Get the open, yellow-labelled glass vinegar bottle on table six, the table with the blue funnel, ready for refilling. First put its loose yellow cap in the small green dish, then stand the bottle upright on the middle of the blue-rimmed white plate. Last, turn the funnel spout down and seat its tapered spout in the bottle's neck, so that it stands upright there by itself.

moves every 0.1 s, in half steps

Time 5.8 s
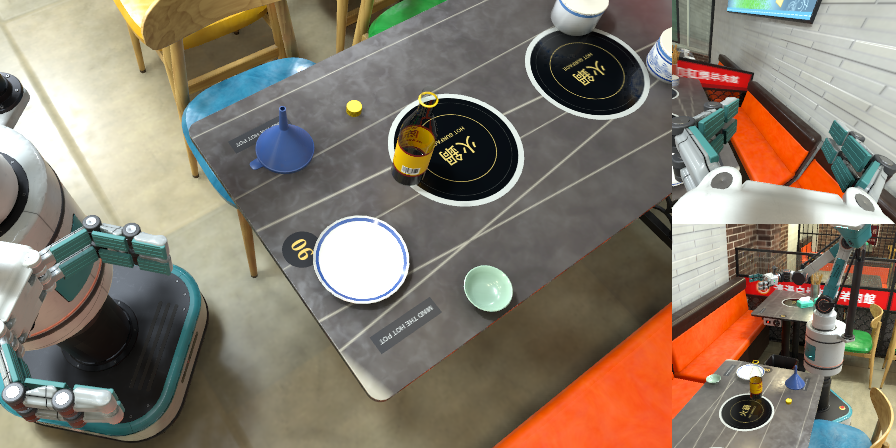C562 R467612285599507486487487402120e358544379

R498498501
R498502501e500506500
R498516501e500518500
R498532499e501532498
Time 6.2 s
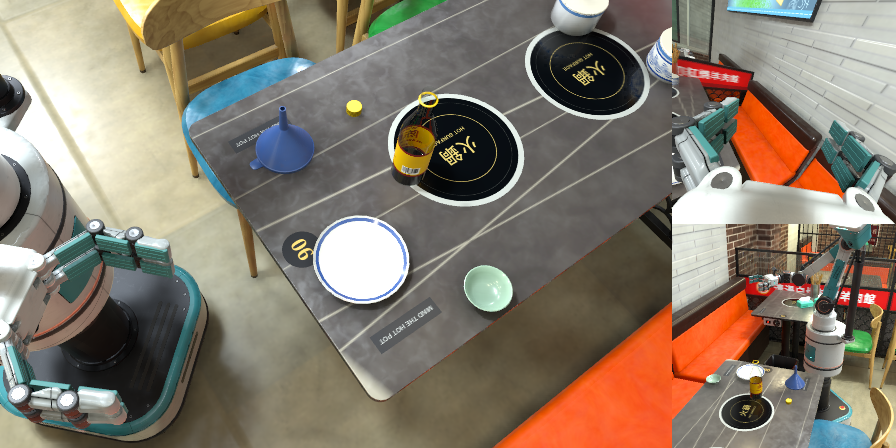C562 R468615285599507486487487402120e358546379

R498544499e504538493
R498548501e506538490
R498542501e503538495
R496536501e501540502
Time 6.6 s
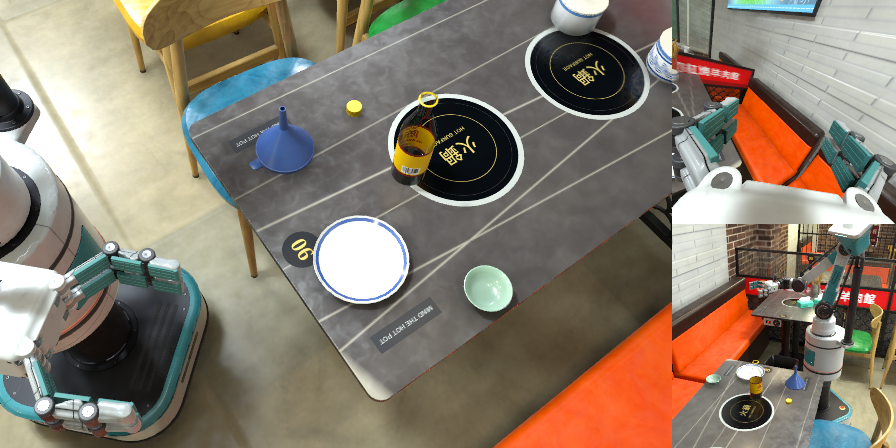C562 R468625285599507486487487402120e359554377

R496536501e499540504
R498528501e494542510
R498514501e493534514
hold
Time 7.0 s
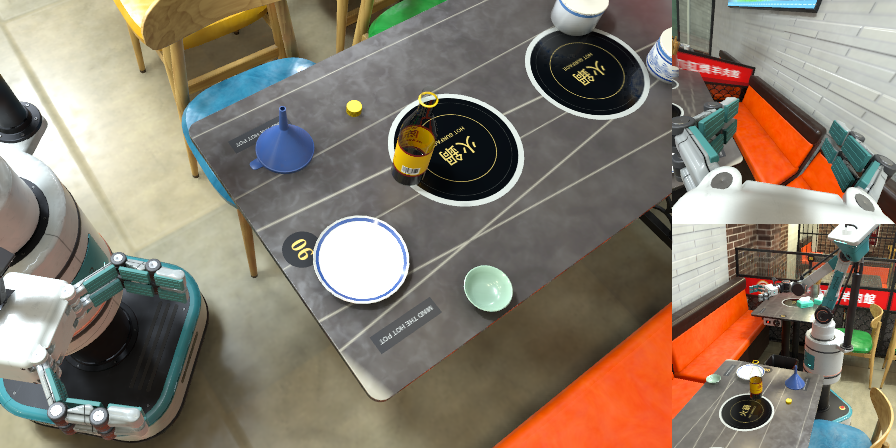C562 R467631285599507486487487402120e358563379

hold
R498498499
hold
R498498501500500500460
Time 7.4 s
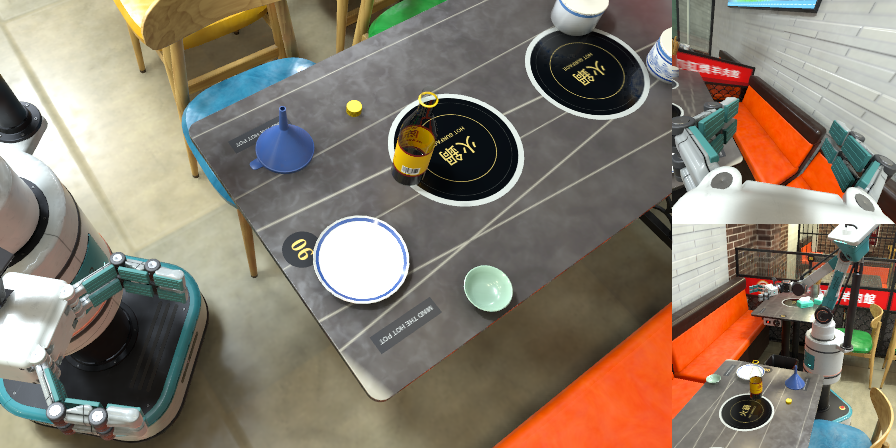C562 R467631285599507486487487402120e358563379

R504502509494496502460
R512508522488490503460
R522516538479482506460
R531524554470476506460
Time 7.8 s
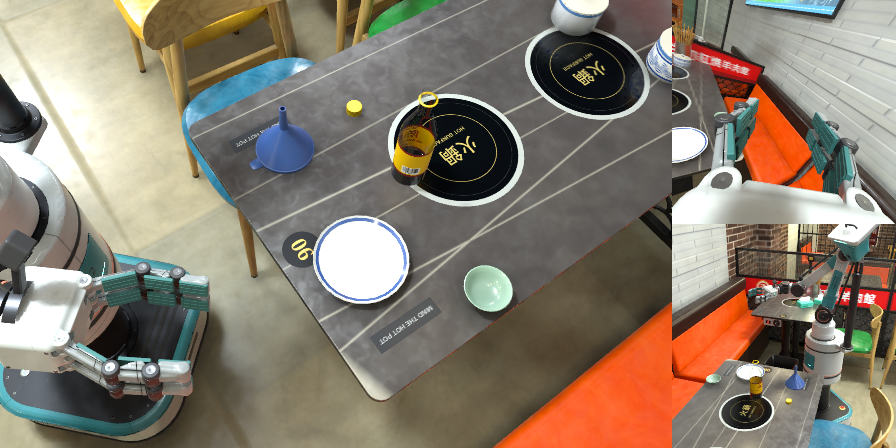C562 R472634292599509495497474403079e358562376

R537530569465472507500
R541536580459466509500
R541540586455464510500
R542542588454466508500
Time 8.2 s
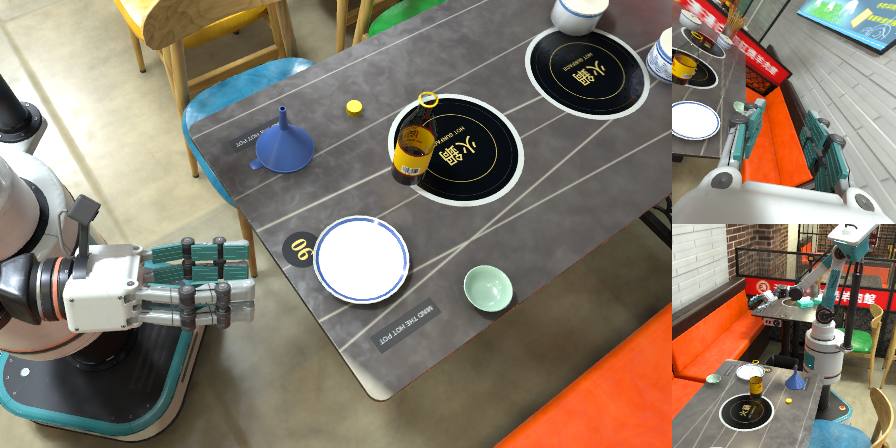C562 R481642309598516515521445419060e361561369

R540544591454466508500
R541548593452466506500
R539550595452468504500
R536550598452468504500
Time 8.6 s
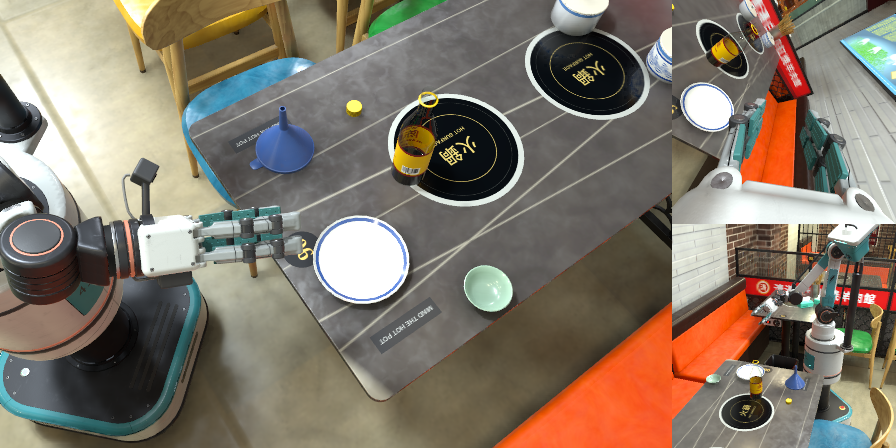C562 R491654330591528529539422451060e364560362

R534552599452468504500
R532554599451470502500
R530552600452470500500
R529552602452470500500
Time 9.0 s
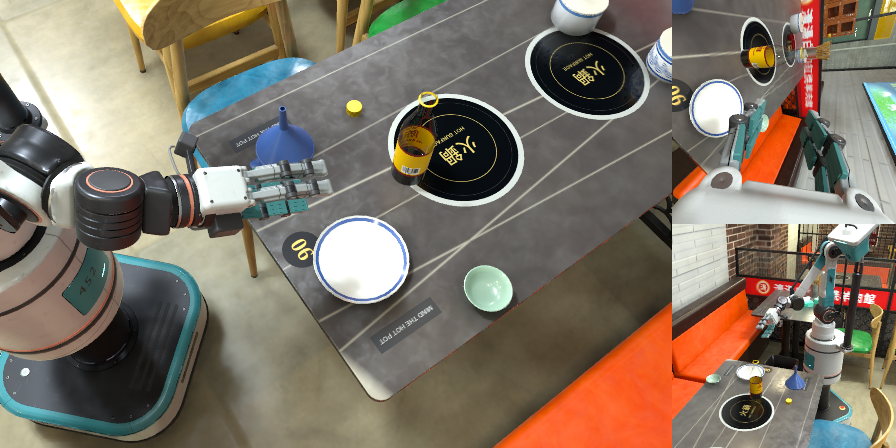C562 R498666353584541536546412493060e371560357

R526552601451470500500
R524552601451468500500
R522552602451468500500
R522552600451470500500
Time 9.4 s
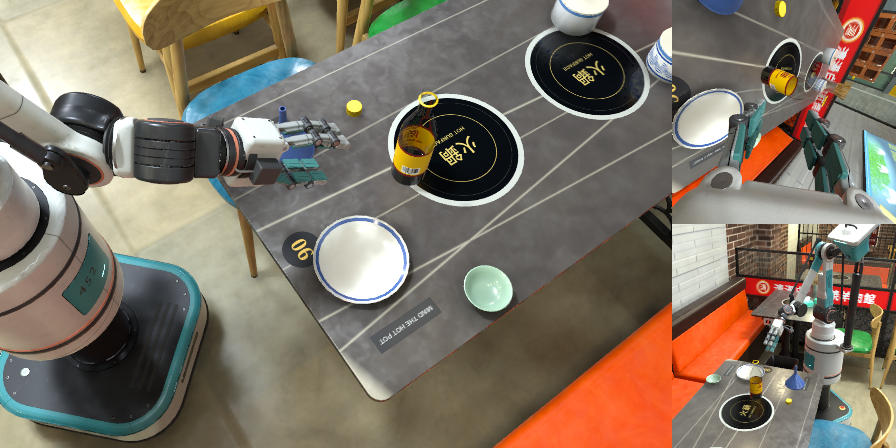C562 R505678376575555536542417537060e382560356

R519550598453470502500
R517548599453470502500
R517546599451470500500
R517542599451470500500
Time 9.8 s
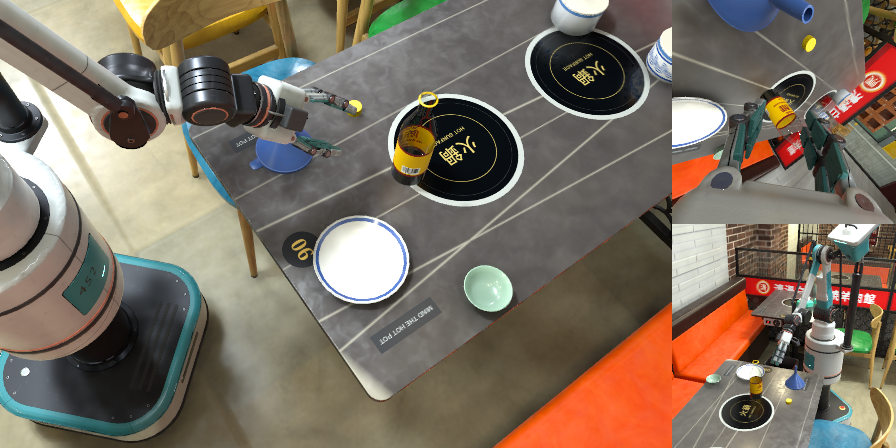C562 R509690398568568529530439573060e394563362

R514538600452472500500
R511534596452472500500
R508530595451474500500
R508530593450476499500
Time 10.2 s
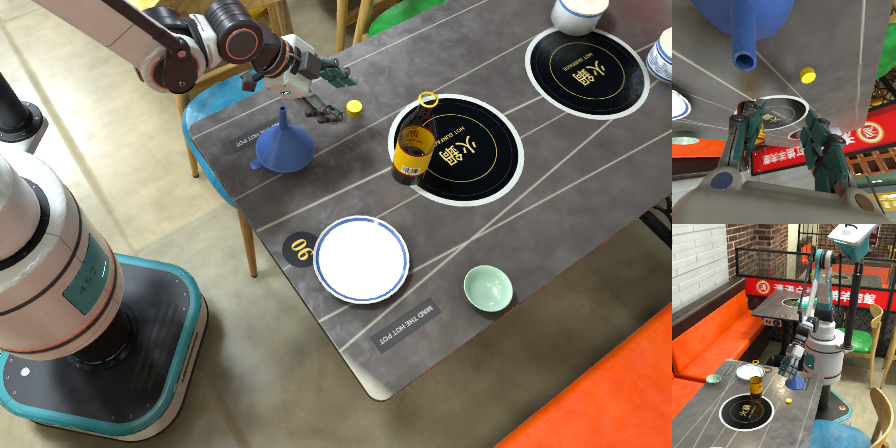C562 R512698420564576514512472595060e404567374

R510532586454478498500
R514536577458482498500
R515534550473488499500
R512530524487494499500
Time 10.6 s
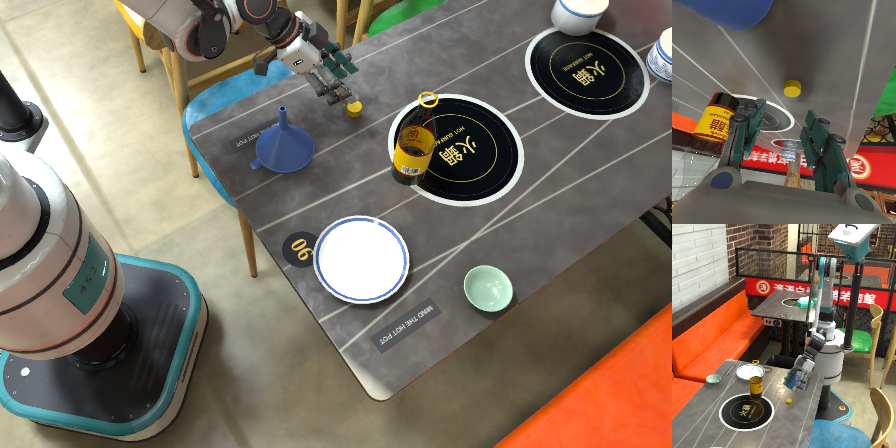C562 R515707435564577500501499600060e413575389

R508520506496498501500
R504508501
hold
R498498499
hold
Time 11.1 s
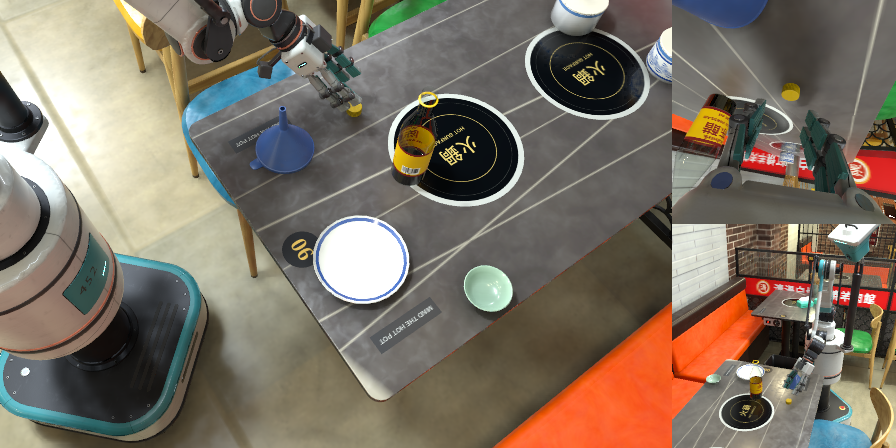C562 R516709435564577500500500600060e416577391

hold
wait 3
R497494497
hold
hold
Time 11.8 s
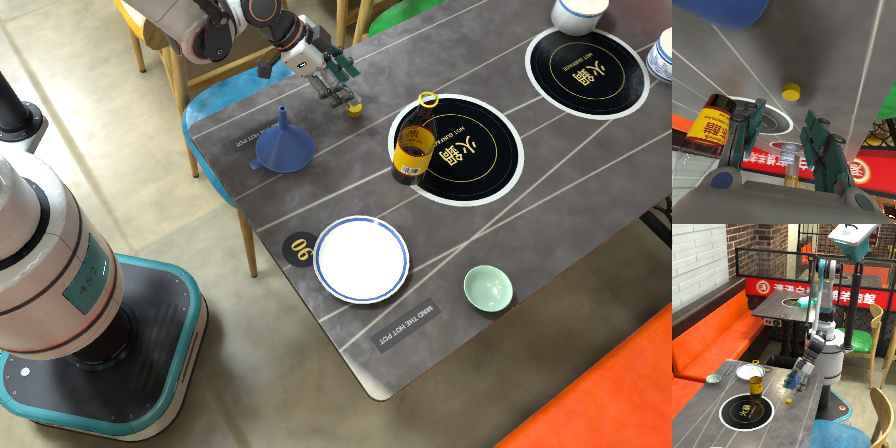C562 R516709435564577500500500600060e416577391

R498496499
hold
R502500499
R513514501
R521528503
R526536504
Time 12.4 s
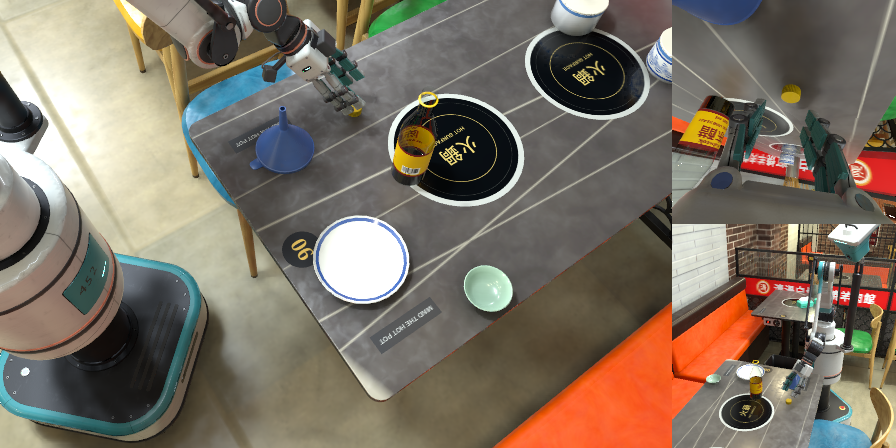C562 R519713435564577500500500600060e420580393

R521536503
R510528499
R502516499
R499506498
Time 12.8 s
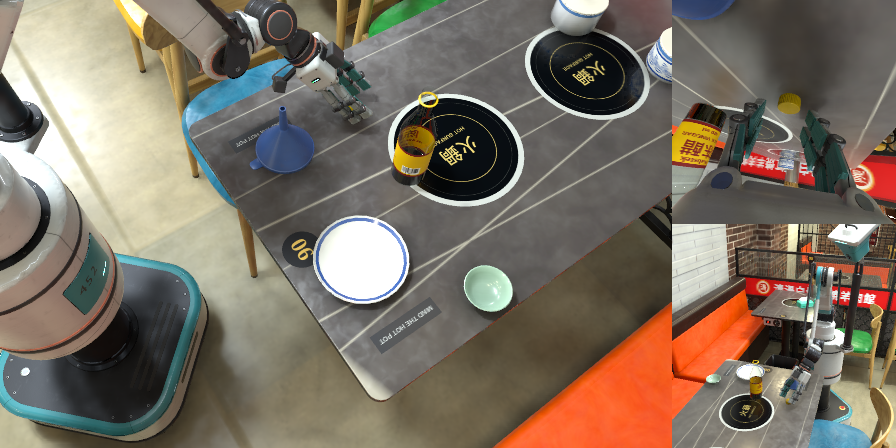C562 R522720436564577500500500600060e425585396

hold
hold
R498496499500500500460
hold
hold
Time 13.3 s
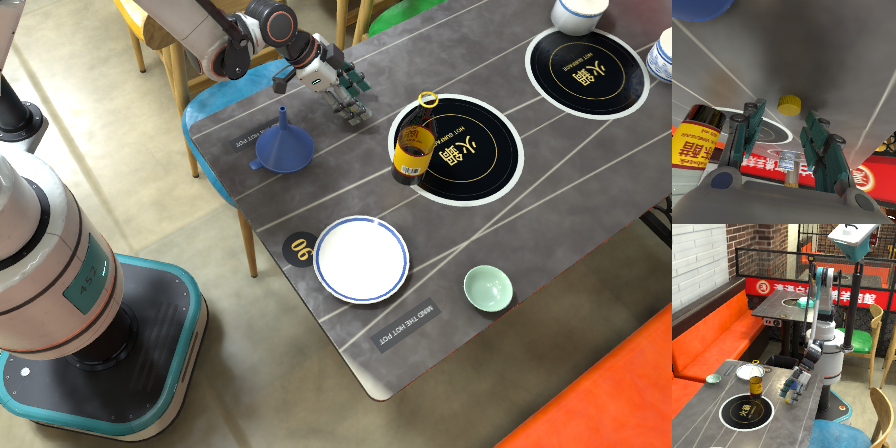C562 R522720436564577500500500600060e426585396

hold
hold
hold
hold
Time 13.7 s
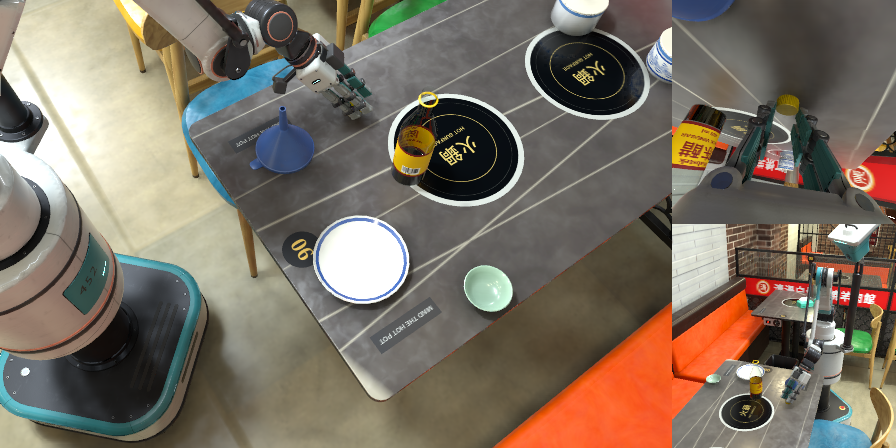C562 R522720436564577500500500600030e426585396

R499484498
R498466494
R494446479501500502500
R494430460499502504500
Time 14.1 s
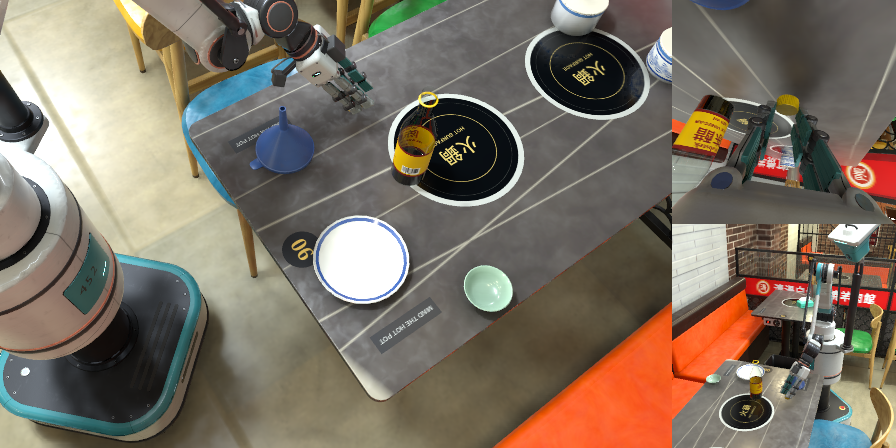C562 R522712433563578500501500600030e422581393

R493428434500504506500
R493438409500504508500
R492452390502504506500
R495466384
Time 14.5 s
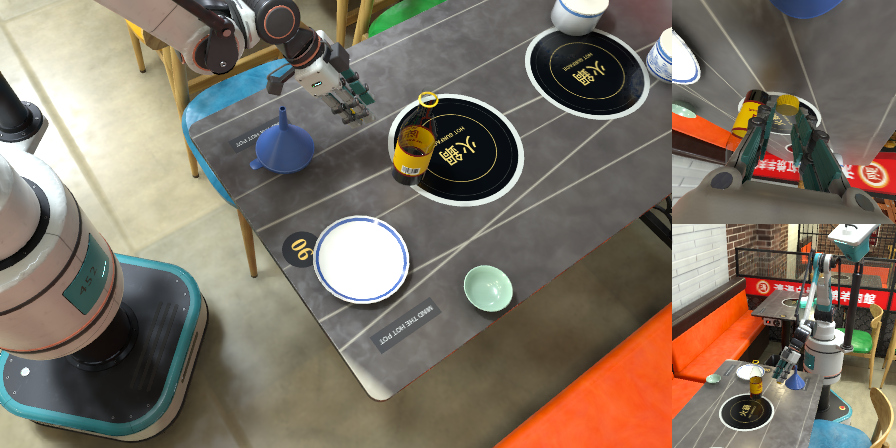C562 R521700412558581499503499600030e411571379

R502478382498502501500
R513486383
R528492385499500498500
R541494388499500496500
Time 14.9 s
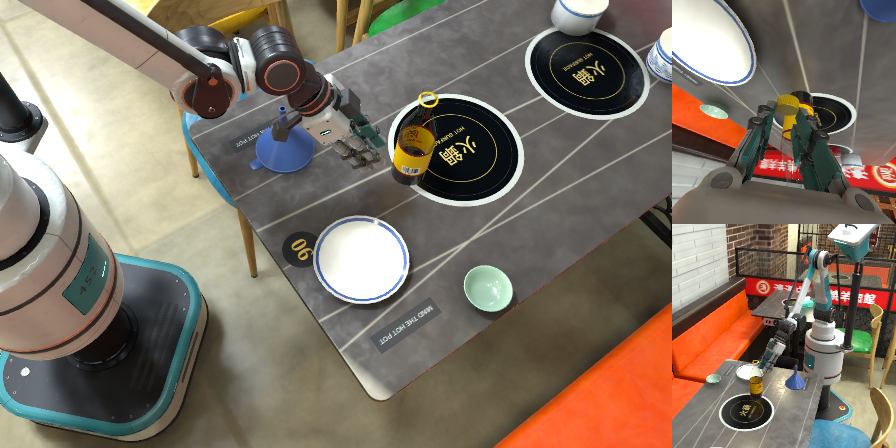C562 R526697386559581499503499600030e409568368

R557496394499502496500
R567498402499502496500
R576500410498502494500
R581502415498502494500
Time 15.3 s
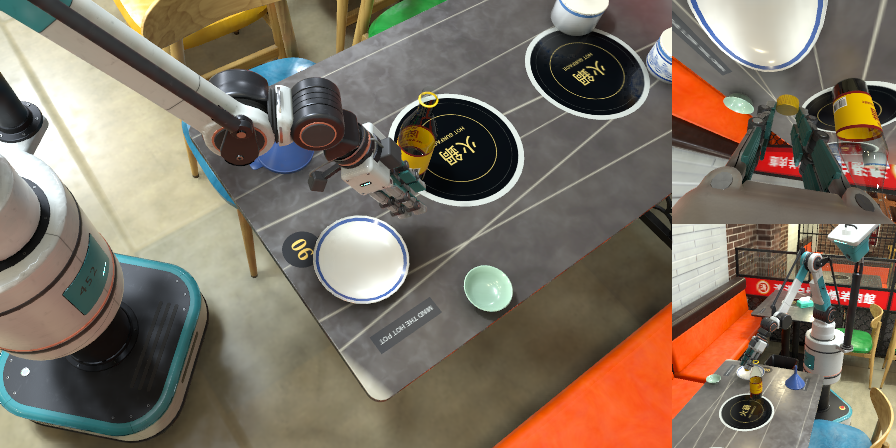C562 R542698365561579498504499600030e417571361

R586504418498500494500
R589506421498500494500
R592508424498502494500
R593510428498502494500
